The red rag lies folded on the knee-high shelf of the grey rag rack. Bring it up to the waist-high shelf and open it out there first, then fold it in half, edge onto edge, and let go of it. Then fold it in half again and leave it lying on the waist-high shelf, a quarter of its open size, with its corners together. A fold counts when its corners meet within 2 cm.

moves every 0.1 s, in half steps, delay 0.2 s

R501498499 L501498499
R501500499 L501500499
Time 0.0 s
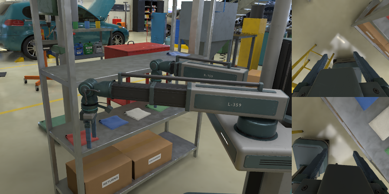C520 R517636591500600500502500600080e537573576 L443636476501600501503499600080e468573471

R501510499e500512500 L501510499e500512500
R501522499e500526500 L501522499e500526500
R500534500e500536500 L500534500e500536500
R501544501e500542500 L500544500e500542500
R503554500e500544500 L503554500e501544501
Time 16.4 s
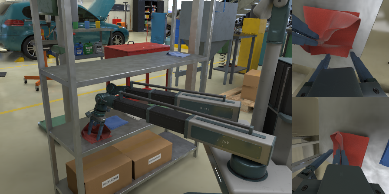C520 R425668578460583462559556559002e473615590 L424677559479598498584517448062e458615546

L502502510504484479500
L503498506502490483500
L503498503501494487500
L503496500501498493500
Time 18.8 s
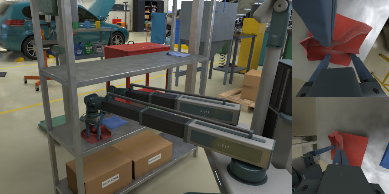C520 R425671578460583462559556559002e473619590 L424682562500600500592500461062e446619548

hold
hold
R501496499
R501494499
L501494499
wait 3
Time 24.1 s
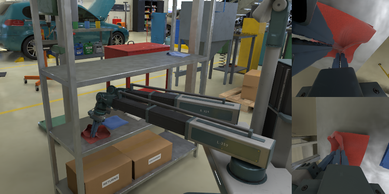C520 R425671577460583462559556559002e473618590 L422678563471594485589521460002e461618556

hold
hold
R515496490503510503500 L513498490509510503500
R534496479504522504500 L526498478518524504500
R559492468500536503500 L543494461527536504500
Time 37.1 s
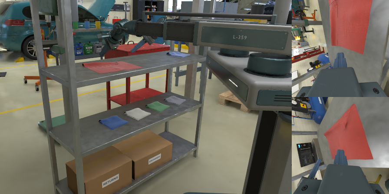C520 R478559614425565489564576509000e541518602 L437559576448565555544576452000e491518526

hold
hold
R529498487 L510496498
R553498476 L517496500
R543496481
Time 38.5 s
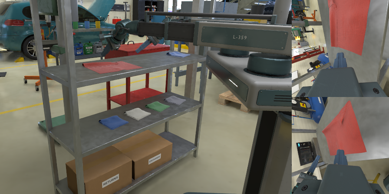C520 R486560611425565489564576509000e548519598 L440559576448565555544576452000e493519526

R501552499e496544499 L500552497e497544503
R500552497e496544499 L501550499e496544504
R500550497e496544499 L501548499e500544503
R503540497e501544499 L503540497e503544500
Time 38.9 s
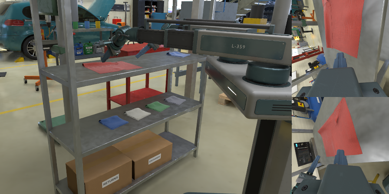C520 R486569611426566489565575509000e548529598 L440569576449566555545575452000e493529526

R503526497e506536500 L503526497e506536497
hold
hold
hold
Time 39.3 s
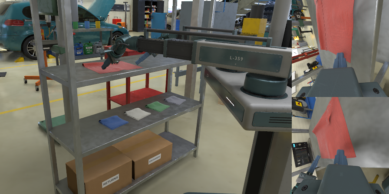C520 R486577611425565489564576509000e548536598 L440577576448565555544576452000e493536526

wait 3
R501498499 L501498499
R501500499 L501500499
R501502499 L501500499
R503504497 L503502497
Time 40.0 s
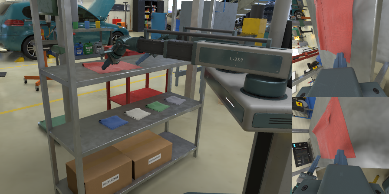C520 R486577611425565489564576509000e548536598 L440577576448565555544576452000e493536526

R503504497 L503504497
R501504499 L501504499
R501504499 L501504499
R501506499 L501506499
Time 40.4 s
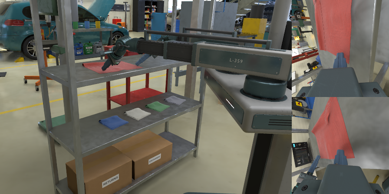C520 R486579611425565489564576509000e548538598 L440579576448565555544576452000e493538526

R503508497 L501506499
R501508499 L501506499
R501508499 L503506497
R501496499e500496500 L501496499e500496500
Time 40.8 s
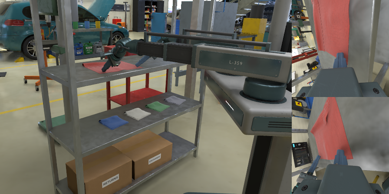C520 R486580611425565489564576509000e548540598 L440580576448565556544576453000e493540526

hold
hold
hold
hold
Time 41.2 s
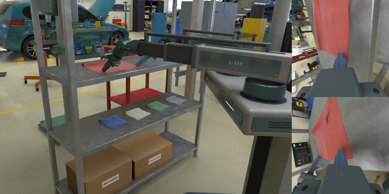C520 R486580611425565489564576509000e548539598 L440580576448565555544576452000e493539526

hold
R501498499 L501498499
R501500499
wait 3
L501500499
hold
hold
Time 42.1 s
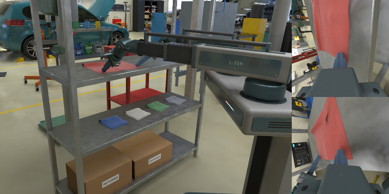C520 R486580611425565489564576509000e548539598 L440580576448565555544576452000e493539526

R500500497
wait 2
R488500513 L488500513
R470500532 L471500530
R443500559 L449500553
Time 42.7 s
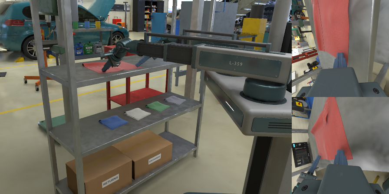C520 R486580611425565489564576509000e547540599 L440580576448565556544576453000e493540527

R427500579 L435500571
R417500589 L425500581
R417500589 L422500581
R414500590 L421500582
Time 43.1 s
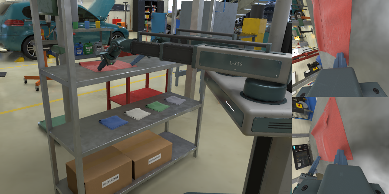C520 R473580625425565489564576509000e534540615 L429580588448565556544576452000e480540540

R416500588 L422500581
R416500588 L424500582
R418500585 L428500578
R435500568 L443500562
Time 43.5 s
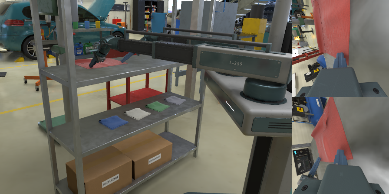C520 R456580644425565488564576509000e516540634 L412580606448565555544576452000e463540557

R456500546 L460500542500498500500
R478500523 L478500520
hold
hold
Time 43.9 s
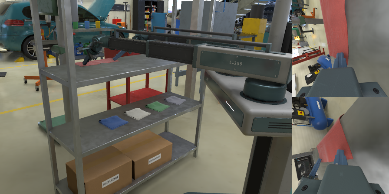C520 R444580657425565488564576509000e506540645 L402580617448565555545576453000e454540567

hold
hold
hold
hold
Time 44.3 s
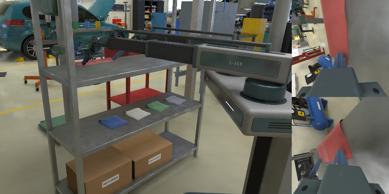C520 R444580657425565489564576509000e506540645 L401580618447565555545576453000e454540567

hold
R511500486 L510500484
R526500467 L523500467
R547500440 L541500443
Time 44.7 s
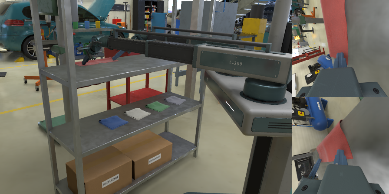C520 R444580657424565489564576509000e507540644 L401580618447565555544576453000e455540566

R559500421 L555500425
R566500411 L560500417
R567500409 L558500420
R567500407 L554500421
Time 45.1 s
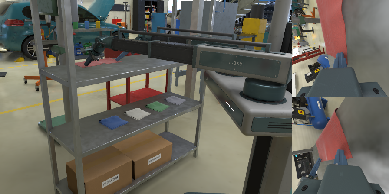C520 R454580644424564489564577509000e519540629 L411580605447565555544576453000e466540553

R565500407 L551500421
R560500405 L546500423
R559500404 L544500423
R556502404 L539500424
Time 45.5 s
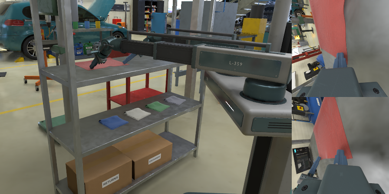C520 R468580625424564489564576509000e533540610 L422580589447565555544576453000e477540537

R553502407 L535500429
R542500424 L527500446
R529502447 L516500463
R515502473 L508500480
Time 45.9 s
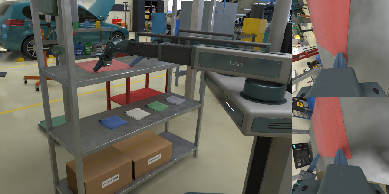C520 R479580606424564489564577509000e544540592 L430580574447564555544576453000e485540524

hold
hold
hold
R500496497 L499496499
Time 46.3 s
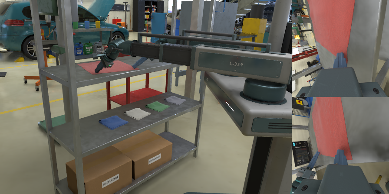C520 R481580601424564489564577509000e546540589 L431580570447564555544576453000e486540522

R500484497e497484500 L499484499e497484500
R501468499e497468500 L500466497e497468500
R501450499e501458501 L503450497e503458497
R501440499e506456500 L504440498e504456496
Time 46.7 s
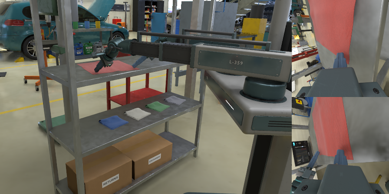C520 R481577601425565489564576509000e546536589 L431577570448565555545576453000e486536522

R501442499e504456498 L501440499e503456497
R503444497e504456498 L501444499e501456499
R503446497e501456499 L501446499e499456499
R501454499e499456499 L501454499e499456501
